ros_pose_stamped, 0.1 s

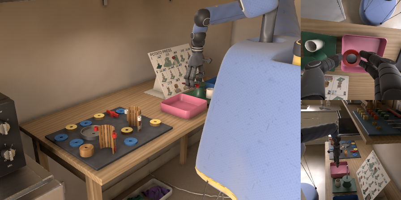R 578 -321 143, 0 1 -100, -15 99 1, 45, tips 0 -34 177, 15 33 178, -15 33 178. Base. Camera -376 844 645, 70 -61 -37, -66 -75 0
pose: {position: {x: 0.5784, y: -0.3205, z: 0.1428}, orientation: {x: 0.077, y: -0.997, z: -0.005, w: 0.001}}
gripper: {position: 0.0446}
thumb: {thumb_x: 0.0000, thumb_y: -0.0338, thumb_z: 0.1766}
index: {index_x: 0.0152, index_y: 0.0334, index_z: 0.1779}
middle: {middle_x: -0.0152, middle_y: 0.0333, middle_z: 0.1782}
base: {forward: 0.0000, left: 0.0000, turn_left: 0.000}

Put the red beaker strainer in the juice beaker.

pose: {position: {x: 0.5812, y: -0.3719, z: 0.1393}, orientation: {x: 0.064, y: -0.998, z: 0.001, w: 0.001}}
gripper: {position: 0.0302}
thumb: {thumb_x: 0.0000, thumb_y: -0.0222, thumb_z: 0.1738}
index: {index_x: 0.0152, index_y: 0.0254, index_z: 0.1761}
middle: {middle_x: -0.0152, middle_y: 0.0226, middle_z: 0.1760}
